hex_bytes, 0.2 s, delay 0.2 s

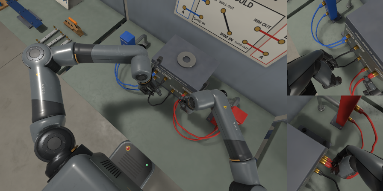R 206 730 244, -44 70 56, 54 71 -45, 2, tips 17 38 124, 24 58 125, 6 55 126, -14 43 56. L 63 657 258, 61 70 -36, 54 -71 -46, 31, tips 17 -23 124, 26 -70 124, 6 -71 125, -13 -40 67. Base. Camera 871, 0 94 34, 100 0 0

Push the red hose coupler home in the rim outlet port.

8067FB7F8800800800AC17DA5D987E82794F83280094583F8017F08537B273A6AA800800800837800800800800800800800800800800800800800800800
